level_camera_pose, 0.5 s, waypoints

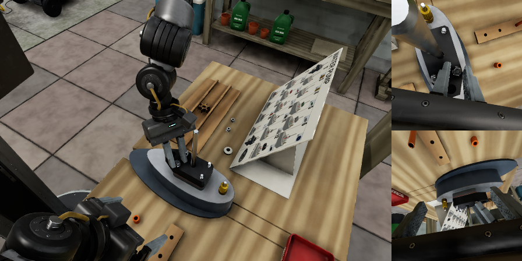R -87 476 160, 35 81 47, -80 0 60, 110. L -19 521 329, 22 90 -38, -87 0 -50, 22. Base. Camera 1468, 4 77 63, 100 -5 0
R478619290535581547420500560110 L495630332522590462413500450022 B500500500

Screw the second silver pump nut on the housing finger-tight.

L495630332526590465420500441022
